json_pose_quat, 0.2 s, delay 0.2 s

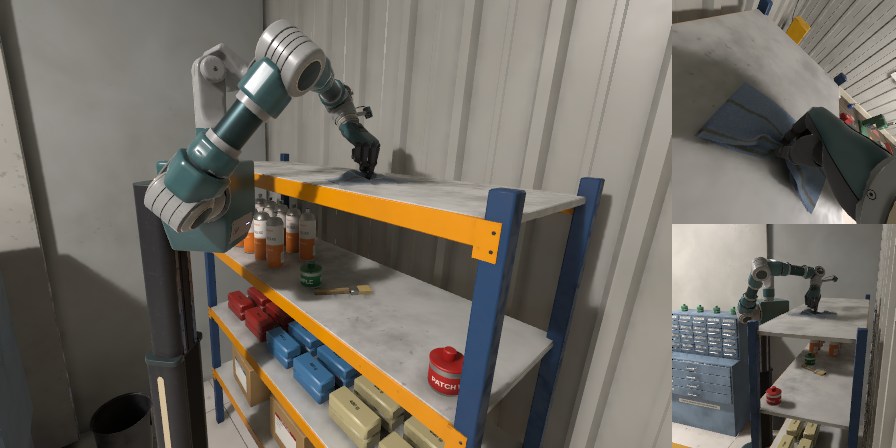R 418 115 1416, 1 1 -100, 71 -70 0, 0, tips 15 43 125, 16 58 127, 6 44 71, -10 40 63, -21 39 56. Camera 427 -751 1490, -9 97 -24, 99 10 3
{"arm": {"position": [0.418, 0.115, 1.416], "rotation": [0.003, -0.922, -0.386, -0.006], "gripper": 0.000, "thumb": [0.015, 0.043, 0.125], "index": [0.016, 0.058, 0.127], "middle": [0.006, 0.044, 0.071], "ring": [-0.010, 0.040, 0.063], "little": [-0.021, 0.039, 0.056]}}

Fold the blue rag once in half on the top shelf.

{"arm": {"position": [0.419, 0.114, 1.414], "rotation": [0.003, -0.922, -0.387, -0.003], "thumb": [0.019, 0.081, 0.107], "index": [0.024, 0.019, 0.106], "middle": [0.006, 0.044, 0.066], "ring": [-0.010, 0.040, 0.058], "little": [-0.021, 0.040, 0.053]}}
